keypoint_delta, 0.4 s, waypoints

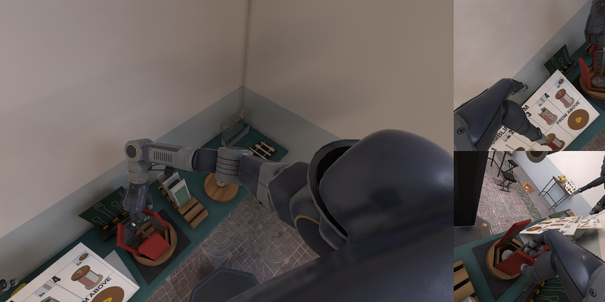R -281 671 245, -1 100 -3, -25 -3 -97, 22, tips 15 28 124, 23 66 125, 6 65 125, -10 39 63, -22 39 58. L -470 541 -22, 0 100 0, 57 0 -82, 96, tips 15 12 123, 21 -106 124, 4 -106 125, -13 -107 122, -28 -104 102. Base. Camera 886, 0 79 61, 100 0 0

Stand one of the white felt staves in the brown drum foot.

R508426508508499503492499499t500500500i500500500m500501500r500501502l500500501 B500500500
